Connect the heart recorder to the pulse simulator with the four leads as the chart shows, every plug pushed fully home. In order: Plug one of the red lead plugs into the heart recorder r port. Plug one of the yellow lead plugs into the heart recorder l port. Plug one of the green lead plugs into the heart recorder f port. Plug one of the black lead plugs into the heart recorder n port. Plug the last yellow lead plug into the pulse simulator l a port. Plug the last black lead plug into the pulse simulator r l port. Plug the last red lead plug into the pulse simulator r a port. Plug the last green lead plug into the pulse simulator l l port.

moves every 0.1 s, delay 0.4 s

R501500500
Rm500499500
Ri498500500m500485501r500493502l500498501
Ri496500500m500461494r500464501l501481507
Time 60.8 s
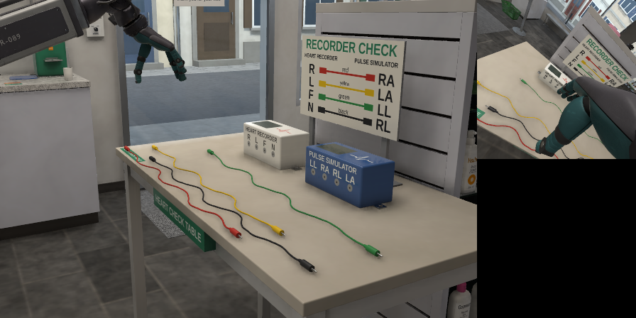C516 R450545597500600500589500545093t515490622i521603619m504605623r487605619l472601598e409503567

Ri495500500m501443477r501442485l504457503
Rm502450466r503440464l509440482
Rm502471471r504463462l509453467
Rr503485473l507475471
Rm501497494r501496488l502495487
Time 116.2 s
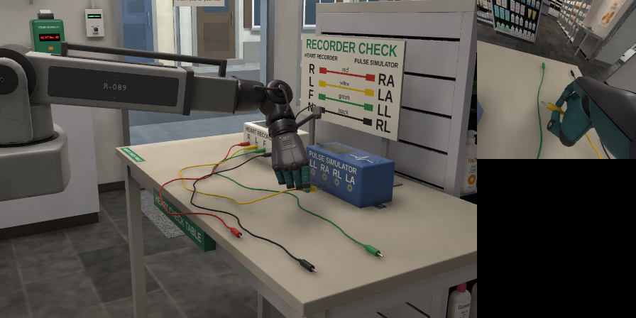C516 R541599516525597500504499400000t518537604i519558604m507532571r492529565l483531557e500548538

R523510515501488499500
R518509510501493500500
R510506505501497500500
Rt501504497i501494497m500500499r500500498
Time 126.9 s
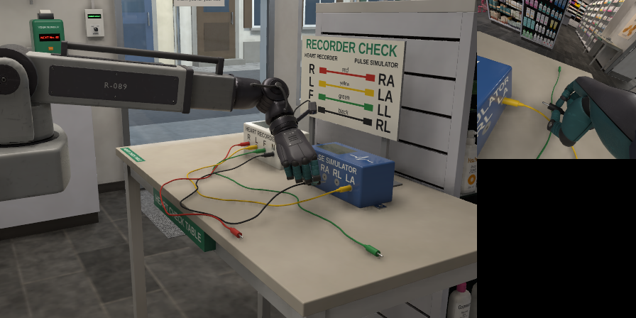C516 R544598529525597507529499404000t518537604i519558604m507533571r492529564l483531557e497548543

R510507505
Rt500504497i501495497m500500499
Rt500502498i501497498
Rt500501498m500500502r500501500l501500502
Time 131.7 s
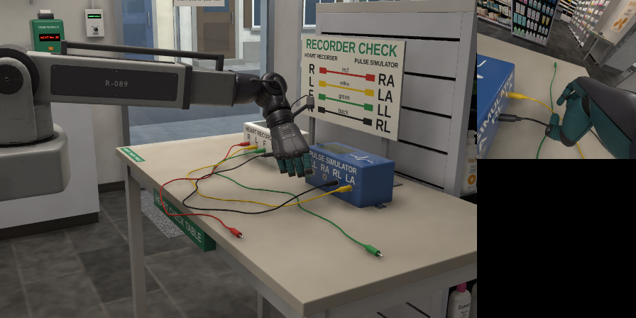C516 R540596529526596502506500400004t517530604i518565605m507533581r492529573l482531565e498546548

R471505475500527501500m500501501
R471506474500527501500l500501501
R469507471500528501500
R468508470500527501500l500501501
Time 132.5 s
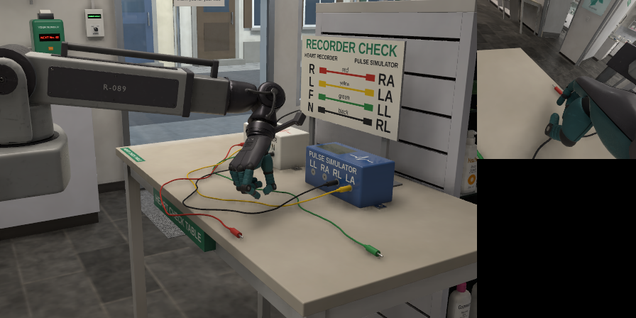C516 R514600508520596483434501425005t517531604i518565605m506536586r492532578l482532570e496548534

R491503492
hold
R500501500
R501501500500501500500
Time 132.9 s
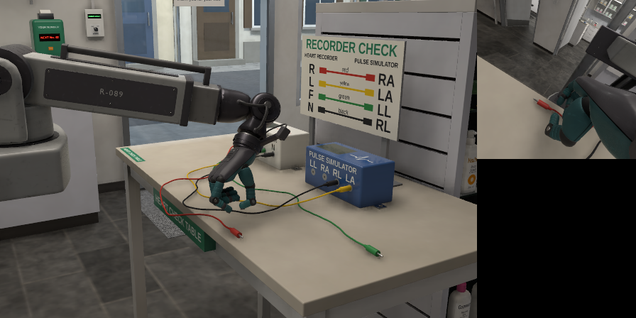C516 R501603497514596478414501448005t517531604i518565605m506536586r492532578l482532570e492551523

R501500500
hold
R501501500
R503505497500499500500
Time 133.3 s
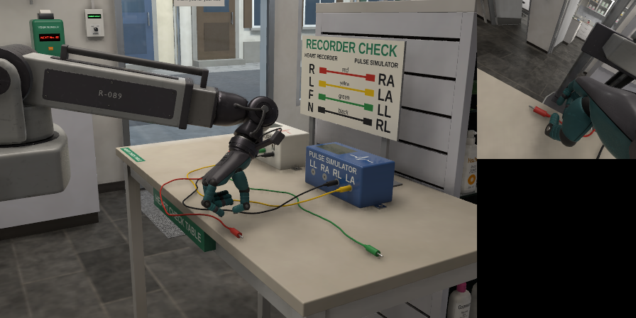C516 R498604495512596477412500453005t517531604i518565605m506536586r492532578l482532570e491552520

R506509494500498501500
R507512492
R508514491501498500500
R506513493
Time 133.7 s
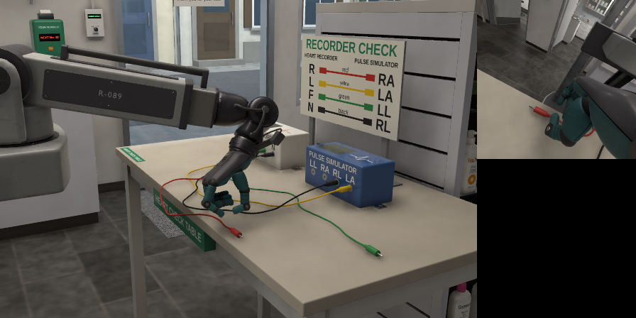C516 R498604495512596477411500454005t517531604i518565605m506536586r492532578l482532570e491552520

R504511496t500501500i500499500
R502508499t500505500i500496499
R501506500
Ri501496499
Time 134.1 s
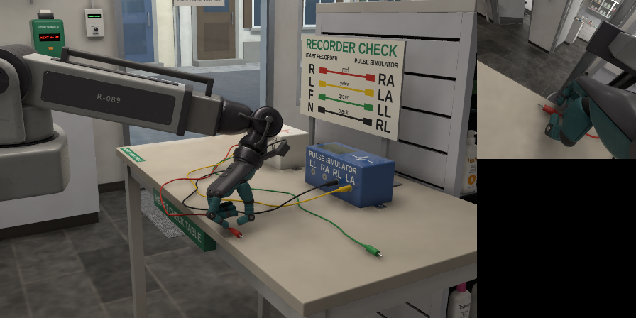C516 R501610491512597478413500451005t517531604i518565605m506536586r492532578l482532570e493556518

Rt500502500i501496499
Ri501496500
R501501500t500498500i499500500
Rt500501499i500498499m500499498r500499498l500500499
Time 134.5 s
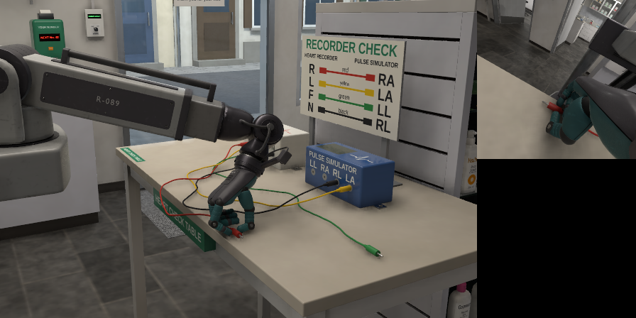C516 R501613491513597478413500451000t518535603i519561604m506536586r492532578l482532570e494559517

Rt501504497i501496497m500498496r500499496l501499496
R501497501i501495497m500498496
R502492501t500506498i501493497m500498496r500499496l502499496
R504485503t500503499i501495498m500498496r500499496l502500496
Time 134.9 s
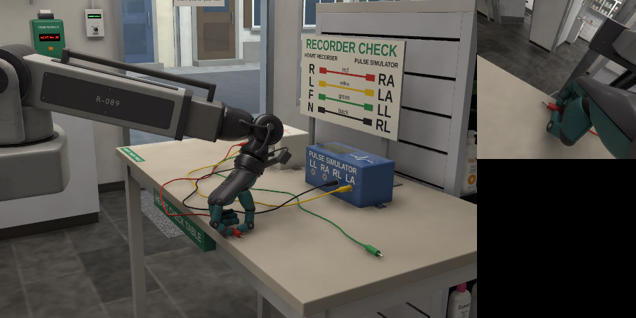C516 R501613491513597478413500451000t518535603i519560604m506536586r492531578l482532570e493559517

R507480506t499502500i500498500m500499496r500499496l501499496
R509478510t500502499i500498499m500499496r500499496l500500497
R510479512i500497498m500499496r500499496l500500498
R507487508t500503498i501495498m500499496r500499496l500500498
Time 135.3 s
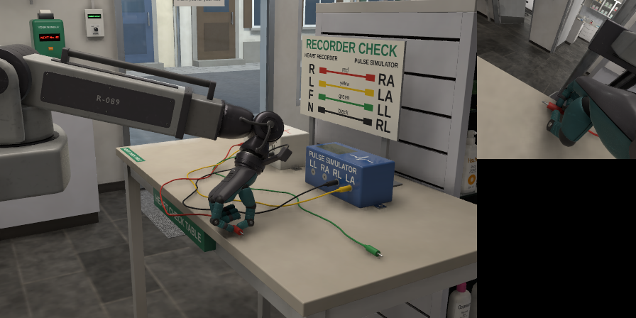C516 R502611491513597478413500451000t518536603i519558603m507534582r492530574l483531565e494558517

R504495503t500504497i501495497m500499496r500499496l501500498
Rt500503498m500500496r500500496l501500498
Rt500501499i500497498l501500500
R501501501500499500500m500501500
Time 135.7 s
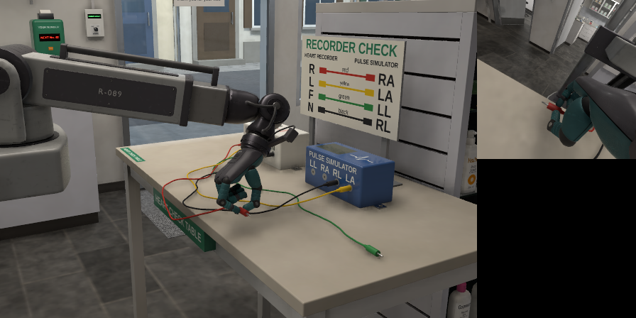C516 R505601495513597478413500451000t518536604i519559604m507532576r492529569l483531560e497550520

R506500505500495500500m500501502r499501499l500500502
R511498510500490500500r499501500l500500503
R518496516500485500500
R522495520499480500500
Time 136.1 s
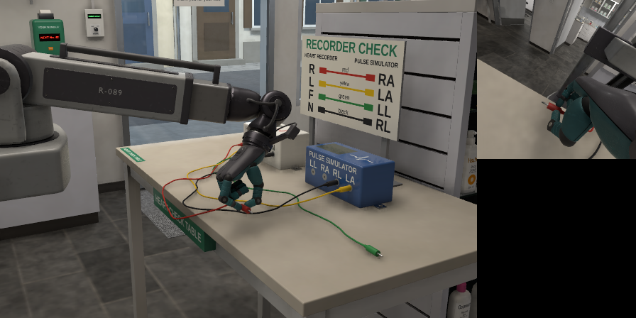C516 R506601495513597478413500451000t518537604i519559604m507532572r492529567l484531559e497550520

R526494524500476500500
R528493526500474500500t500502498i501496498m500500501
R528493527500474500500t500503498m500500499r500500497l501500500
R526495528500474499500t500504498i501495497m500499498r500500496l501500499
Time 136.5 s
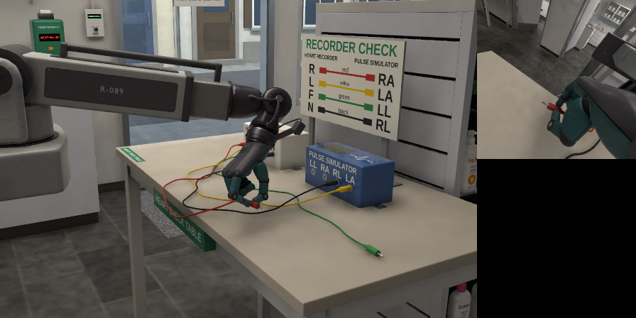C516 R511600500516597480422500437000t518537604i519559604m507533574r492529568l483531560e498549525

R524496528500473499500i501494497m500499497l501500498
R523497529501473500500t501505497m500500497r500500496
R519497530501473500500i501494497l500500499
R514498530501474499500t501507496i501493496m500500498
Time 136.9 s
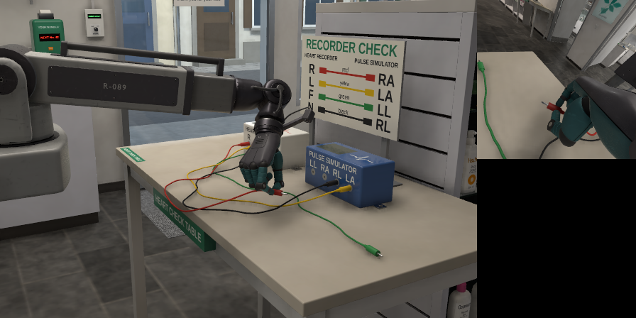C516 R524597512522597488455499411000t518537604i519559604m507533574r492529567l483531559e499547538

R508499533500473499500
R505501536500473499500
R506506539501473499500
R509510540501474500500
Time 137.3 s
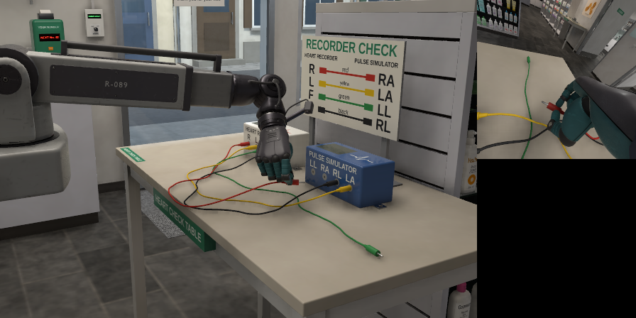C516 R532596523524597497487500401000t518537604i519558604m507533571r492529565l483531557e497546544

R516514536501478500500
R523517530501483500500
R523515520501489500500
R518510511501493499500
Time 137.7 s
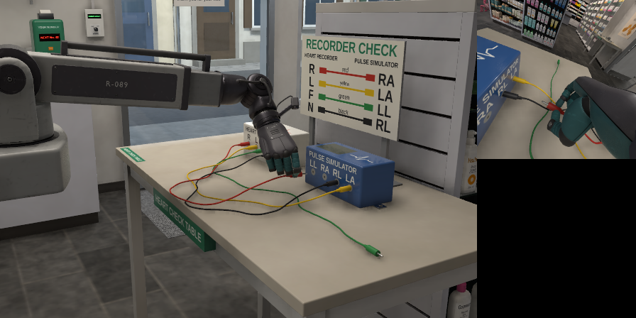C516 R535597539524597506525500403000t518537604i519558604m507533570r492529565l483531557e491546551

R510505505
R504502501
Rt500504498i501495498r500500498
Rt500502499i501497499m500500501r500500499l501500501
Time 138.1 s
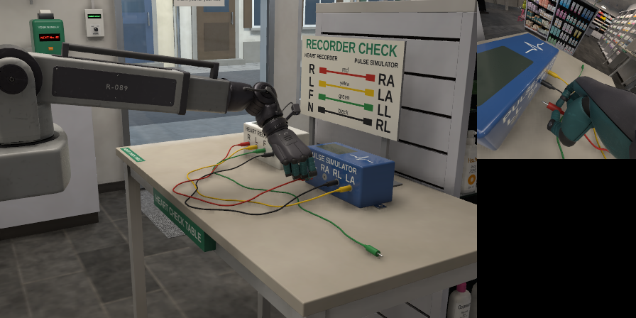C516 R544603550522597511546500411000t518537604i519558604m507533570r492529565l483531557e494551557

Rm500500503r499500500l501500503
R504501500m500500504r500500502l501500504
R506501500m500501504r500500502
R506500501m500501504r500500502l501501504
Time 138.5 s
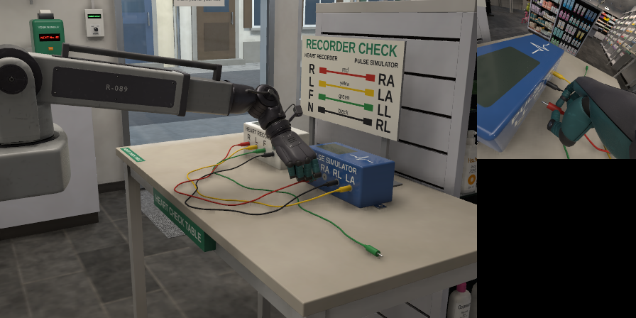C516 R546604550523597512547500412000t518537604i519558604m507533570r492529564l483531557e496553557

R505500501
R505500501m500500502
R505500502
R504499502
